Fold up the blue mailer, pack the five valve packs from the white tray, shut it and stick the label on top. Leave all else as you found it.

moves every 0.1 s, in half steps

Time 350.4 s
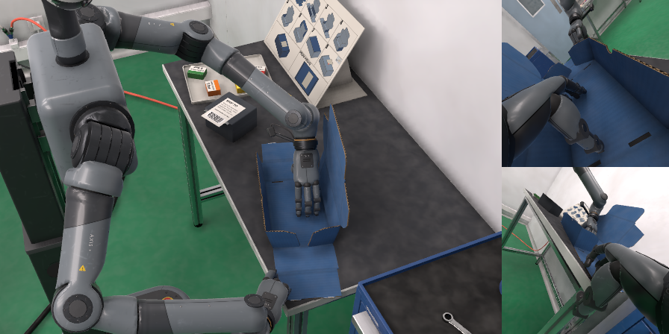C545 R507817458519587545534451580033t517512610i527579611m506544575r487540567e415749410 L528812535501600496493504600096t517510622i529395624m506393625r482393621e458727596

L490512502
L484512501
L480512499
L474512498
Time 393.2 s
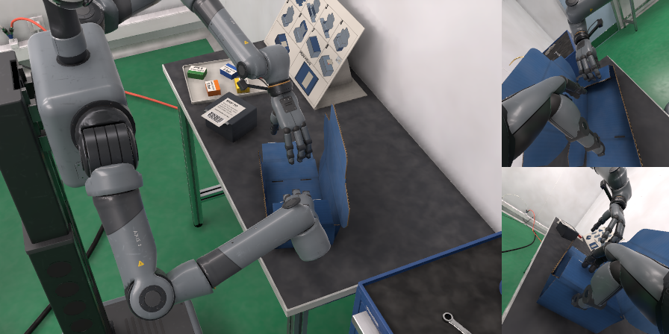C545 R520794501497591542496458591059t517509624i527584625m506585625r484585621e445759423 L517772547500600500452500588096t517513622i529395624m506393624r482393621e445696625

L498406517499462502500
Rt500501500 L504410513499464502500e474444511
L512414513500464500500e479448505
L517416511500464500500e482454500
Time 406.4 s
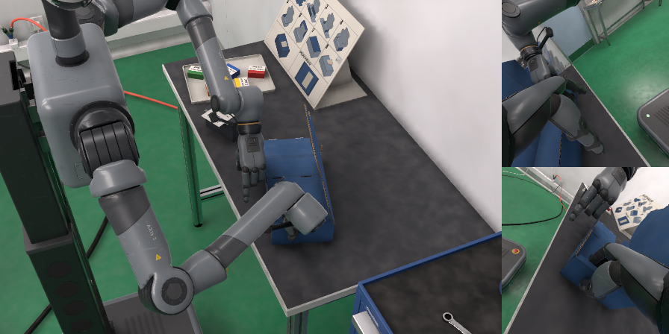C545 R519807499501600501490500600003t517540621i525560624m506560624r486560620e454755422 L491798536490599496474501597071t517513622i529395624m506456577r487461570e447703622

L506492492499492493500e504482497
L506486483495488488500e495490506
L505480473492484485500e476530521
L503478468494480481500e455576531
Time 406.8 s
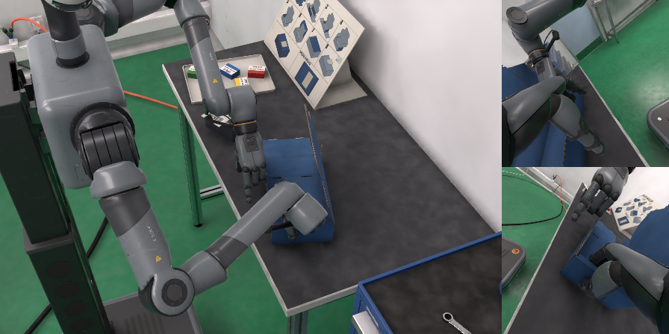C545 R519807499501600501490499600003t517540621i525560624m506560624r486560620e454756422 L492795532499600493466506594071t517513622i529395624m506456575r487460567e445704624

L509480464493478478500
L513488462492476476500
L514496460494474477500
L515500458496472478500
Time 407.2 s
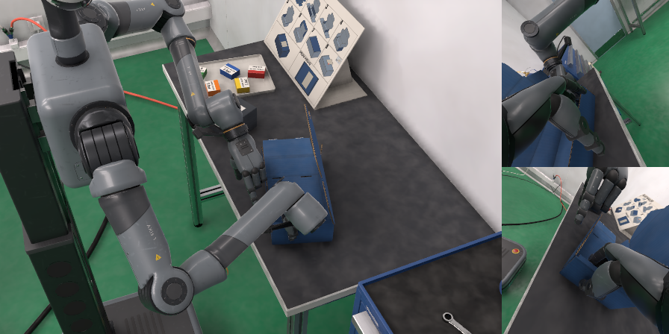C545 R519807499501600500490500600003t517540621i525560624m506560624r486560620e454755422 L494792524516598490452516586071t517513622i529395624m506456575r487460567e435726626

L516502454496472478500
L518502455498470477500
L521502459498470477500
L523504464499472479500
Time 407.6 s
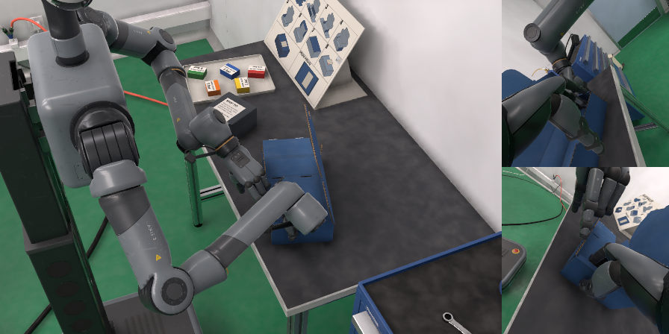C545 R519807499501600500490500600003t517540621i525560624m506560624r486560620e454755422 L498792515534594494438527574071t517513622i529395624m506456575r487460567e428748616

L525510472500478487500
L525514481502484492500
L515512492503490495500
hold
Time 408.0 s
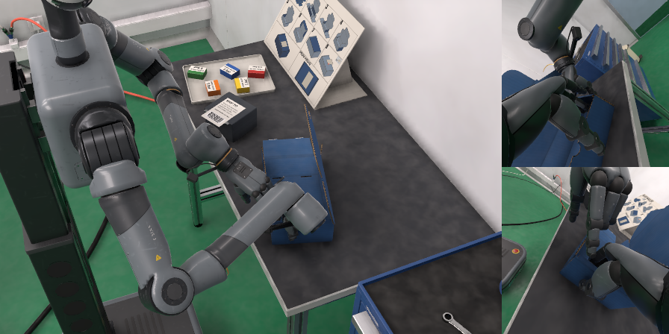C545 R519807499501600501490499600003t517540621i525560624m506560624r486560620e454755422 L502793511541591499431531566071t517513622i529395624m506456575r487460567e426756607

hold
hold
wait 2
L504502500
hold
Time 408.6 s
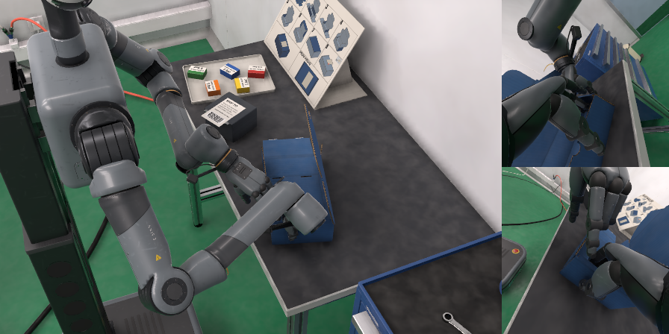C545 R519807499501600501490500600003t517540621i525560624m506560624r486560620e454755422 L502794511541591499431531565071t517513622i529395624m506456575r487460567e426756607

L504502502
hold
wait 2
Rt503517494i499489496m500493497 L503504499
Rt503513496i500491497m500494498r500499500 L502508496
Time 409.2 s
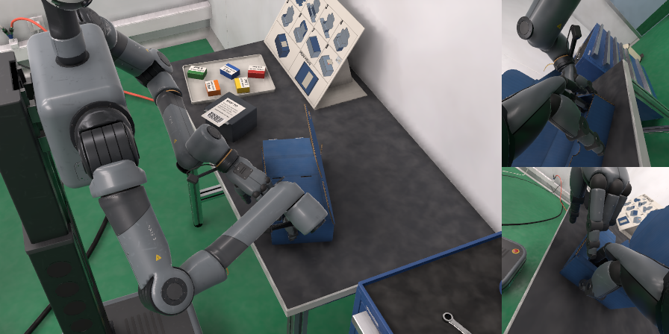C545 R519807499501600501490500600003t517540621i525560624m506560624r486560620e454755422 L503794511541591499431532565071t517513622i529395624m506456575r487460567e426756607

Rt502510497i500492498m500495498 L502512496
Rt502508497i500493498m500496498 L501514498
Rt501507497i500494498 L501512498
Rt501507498i500495498m500497499 L503510499
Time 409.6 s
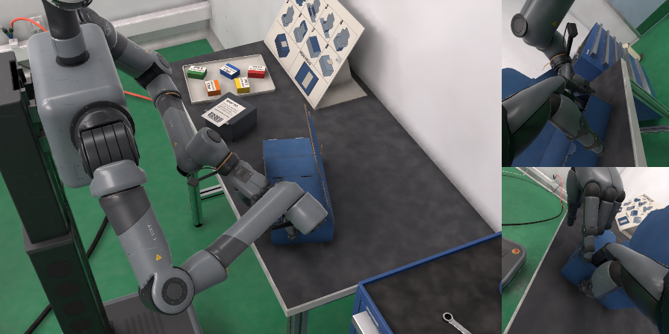C545 R519807499500600500490500600004t517538622i525559624m506559623r486559620e454755423 L503796510541591499431531565071t517513622i529395624m506456575r487460567e425757606

Rt501506499i500496499 L502510501e504498502
Rm500498500 L502510501
Rr500501501 L502512501
Rt501507498i500496499 L502514501
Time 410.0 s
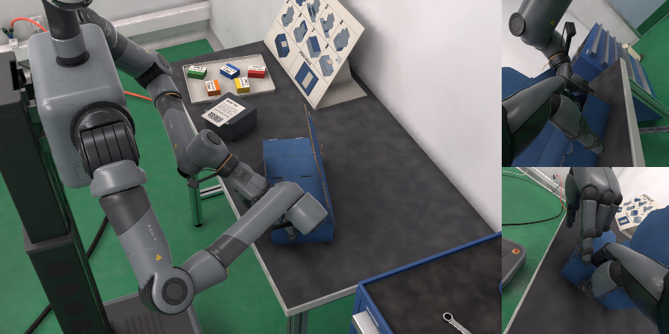C545 R519807499500600500490500600005t517538623i525559624m506559624r486559620e454756423 L503798510542591499432532565072t517513622i529393623m506456575r487460567e425757606

Rm500497499 L504516502
Rr500499500 L504518502501500503500
L503516504i500505502
Li499506502
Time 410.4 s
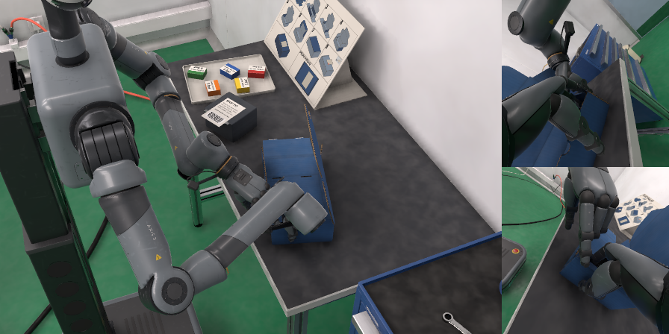C545 R519807499501600500490500600005t517538623i525559624m506559624r486560621e454756423 L503799510542591498432533565074t517513622i529390622m506456575r487460567e424758606

Ri500496499r500499500 L504512505i499508503
Li499509503
Li499510504
Rt502513496i500493498m500496499r500498499 L503512504i499511504
Rt502515494i500491497m500495498 L502514505i499512504
L501516507i499513504
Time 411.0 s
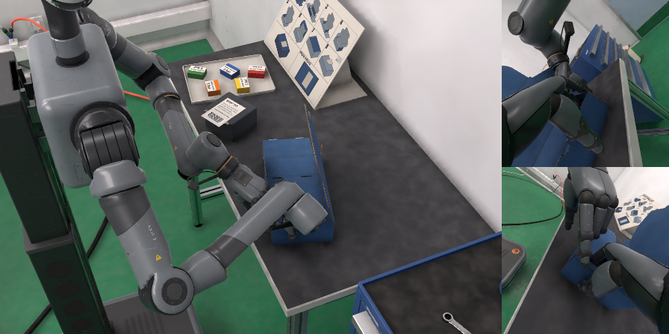C545 R519807499501600500490500600004t517538622i525559624m506559624r486559620e454756423 L503799510542591497432534565073t517513622i529390622m506456575r487460567e424758606

L503520508i499514504
L503520508i499515505
L500520509i498516505
L499522511i498518506
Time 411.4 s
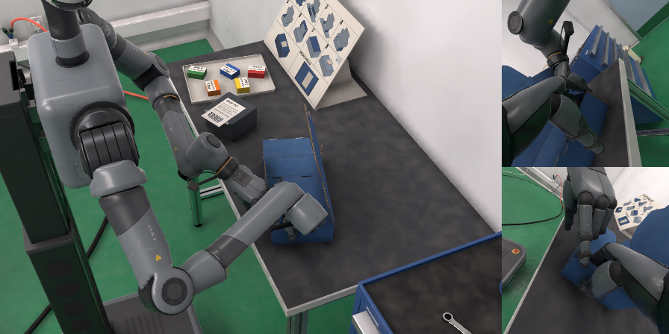C545 R519807499501600501490500600004t517539622i525559624m506559624r486559620e454756423 L502800510543590497433534565074t517513622i530389621m506456575r487460567e423758606

L501522512i498519506
L501524512i498520506
L501526512i498522507
L501526512i498523507
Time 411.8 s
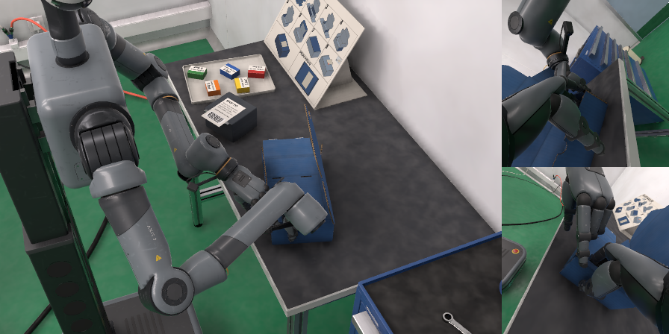C545 R519807499501600501490499600004t517539622i525559624m506559624r486559620e454756423 L502800510543590496433535565074t517513622i530389621m506456575r487460567e422759606

Li498525507
Li497525507
Li497526507
Li497527507
L500518513i497528507
L501508512i497529507
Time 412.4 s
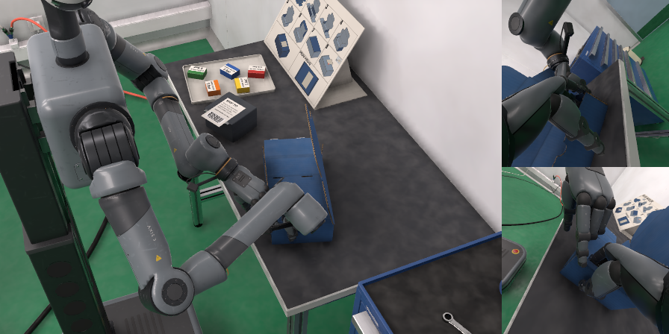C545 R519807499500600501490499600004t517539622i525561624m506559624r486558620e454756423 L502800510543590496433535565071t517513622i529395624m506456575r487460567e422759606

L502496510i497528506
Rt500512496i499488496m500495499 L504482509
Ri499485495 L506474510506498510500i499514502
L505472512506500519500i499509501
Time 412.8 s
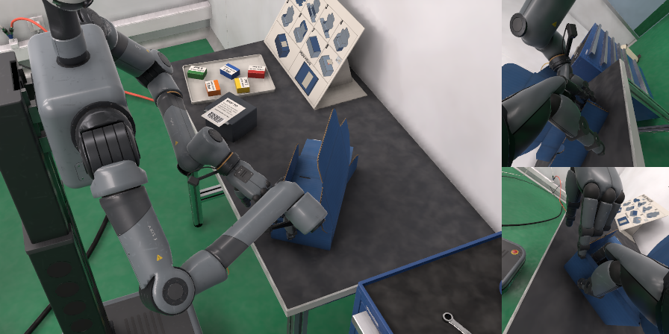C545 R519807500500600501491499600004t520541622i525564625m506558624r486557620e454756423 L503796511538593499431529566063t517513622i527412628m506456575r487460567e426757607

Rt497511496i499486496 L506474514508502524500i500503500
Ri499485496m500497499 L505480512507502526500i500497500e550454512
Ri499484495 L504484506505502521500i501493499
Li501487498
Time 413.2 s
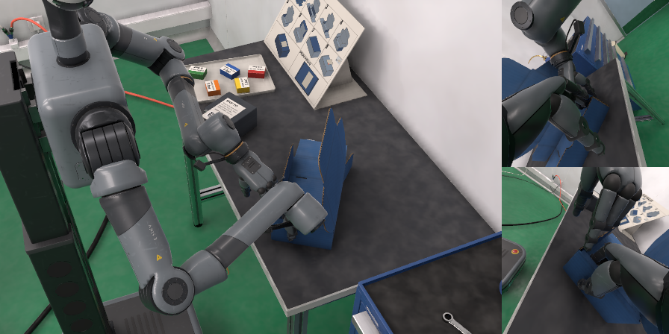C545 R519807499500600501491499600004t519540622i525562625m506557624r486557620e454756423 L503792513523597502429515568065t517513622i528408627m506456575r487460567e435748610

L501498498501500503500i501487497
Li501490497
Li501493498
hold
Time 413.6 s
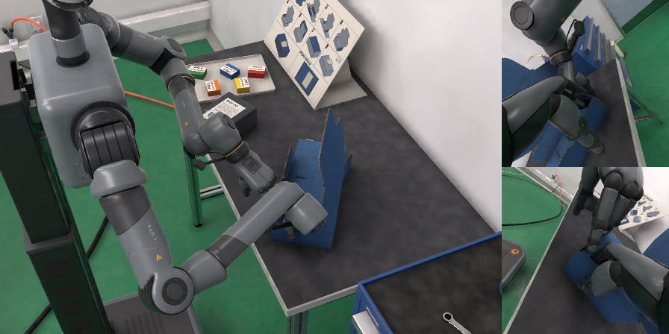C545 R519807499500600501491499600004t519540622i525562625m506558624r486557620e454756423 L503792513523597502429515568070t517513622i529397624m506456575r487460567e435748609

hold
Rt497513495i499486495 L501500498
hold
hold
R499508497497508501500 L496504495495488497500
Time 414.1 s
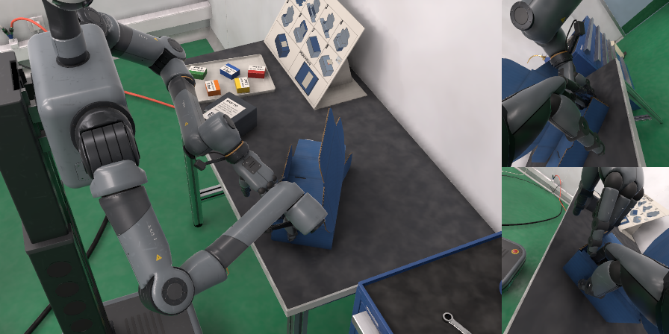C545 R519807499500600501492499600004t518540622i525562625m506558624r486557620e454756423 L503792513523597502428515568071t517513622i529395624m506456575r487460567e435748609

R500508500497516501500 L492508494489476495500
R500508500500520500500 L489510495487474491500
R500510500500520500500 L491510495487474491500
R502510501497520501500 L491510495487472491500
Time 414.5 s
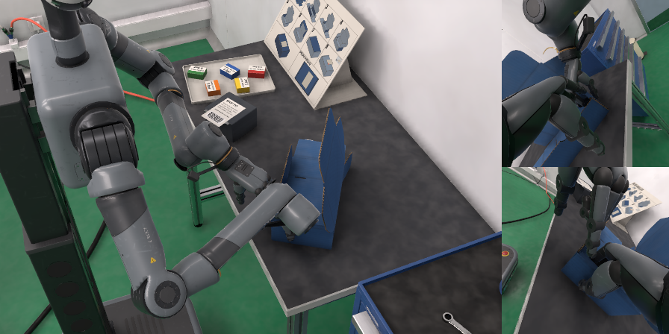C545 R519807500500600500507500600004t517539622i525561624m506558624r486557620e450757422 L500793511529596498417526550071t517513622i529395624m506456575r487460567e427756606

R502510501497520501500 L491510495488472492500
R502510501500522500500i500489497 L489510495488474492500
R502510501500520500500 L492510494488476492500
R503510499499512502500 L496506495494484495500
